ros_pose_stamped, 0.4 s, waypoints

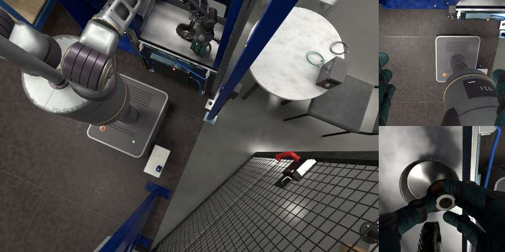R 645 -396 101, -2 10 -99, -100 9 3, 36, tips 0 -26 230, 37 15 230, 0 38 237, -37 14 231. L 355 189 706, 0 0 -100, 0 -100 0, 202, tips 0 120 232, 37 -117 235, 0 -117 235, -37 -117 235. Camera -96 -615 1538, 12 4 -99, 39 -92 1
right_pose: {position: {x: 0.6452, y: -0.3961, z: 0.1012}, orientation: {x: -0.672, y: 0.738, z: 0.046, w: 0.027}}
right_gripper: {position: 0.0355}
right_thumb: {thumb_x: 0.0000, thumb_y: -0.0257, thumb_z: 0.2302}
right_index: {index_x: 0.0368, index_y: 0.0151, index_z: 0.2304}
right_middle: {middle_x: 0.0000, middle_y: 0.0381, middle_z: 0.2369}
right_ring: {ring_x: -0.0368, ring_y: 0.0144, ring_z: 0.2308}
left_pose: {position: {x: 0.3548, y: 0.1891, z: 0.7056}, orientation: {x: -1.000, y: 0.000, z: 0.001, w: 0.000}}
left_gripper: {position: 0.2017}
left_thumb: {thumb_x: 0.0000, thumb_y: 0.1195, thumb_z: 0.2318}
left_index: {index_x: 0.0368, index_y: -0.1168, index_z: 0.2345}
left_middle: {middle_x: 0.0000, middle_y: -0.1168, middle_z: 0.2345}
left_ring: {ring_x: -0.0368, ring_y: -0.1168, ring_z: 0.2345}

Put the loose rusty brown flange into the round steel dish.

right_pose: {position: {x: 0.6677, y: -0.4123, z: 0.0991}, orientation: {x: -0.741, y: 0.669, z: 0.049, w: 0.030}}
right_gripper: {position: 0.0210}
right_thumb: {thumb_x: 0.0000, thumb_y: -0.0093, thumb_z: 0.2234}
right_index: {index_x: 0.0369, index_y: 0.0131, index_z: 0.2305}
right_middle: {middle_x: 0.0000, middle_y: 0.0116, middle_z: 0.2288}
right_ring: {ring_x: -0.0369, ring_y: 0.0140, ring_z: 0.2308}
left_pose: {position: {x: 0.3546, y: 0.1889, z: 0.7056}, orientation: {x: -1.000, y: 0.000, z: 0.000, w: 0.000}}
left_thumb: {thumb_x: 0.0000, thumb_y: 0.1196, thumb_z: 0.2318}
left_index: {index_x: 0.0368, index_y: -0.1169, index_z: 0.2345}
left_middle: {middle_x: 0.0000, middle_y: -0.1169, middle_z: 0.2345}
left_ring: {ring_x: -0.0368, ring_y: -0.1169, ring_z: 0.2345}
